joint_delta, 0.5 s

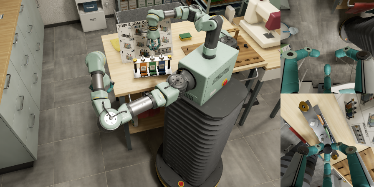R joints 94 27 -86 94 -126 117 -57, 517 -109 212, 0 0 -100, -9 -100 0, 19, tips 0 -17 147, 16 10 146, -15 9 146. L joints 99 84 -67 116 -145 160 -125, 321 460 314, 0 0 -100, 0 -100 0, 44, tips 0 30 132, 26 -15 133, -26 -15 133. Torso joints 432. Base. Camera -440 865 1231, 51 -44 -74, -69 -72 -4

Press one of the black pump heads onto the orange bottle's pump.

R480378493360484478500485t500521489i477483483m522486486 L504498499502497506499499t500500500i500500500m500500500 B500500500
